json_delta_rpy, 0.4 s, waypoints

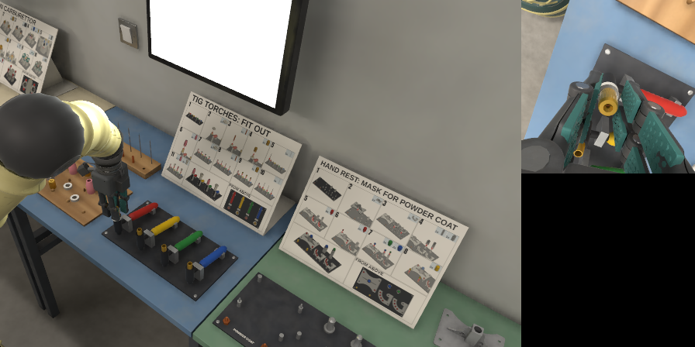R 563 -248 114, 0 0 -100, 99 16 0, 24. Base. Camera 21 -1010 1026, 66 39 -64, 57 -81 10

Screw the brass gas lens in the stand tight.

{"arm": {"position": {"x": 0.3, "y": -0.5, "z": 0.4}, "rotation": {"roll": 0.0, "pitch": 0.0, "yaw": -0.6}, "grip": 0.00}, "base": {"forward": 0.6, "left": 0.0, "turn_left": 0.0}}
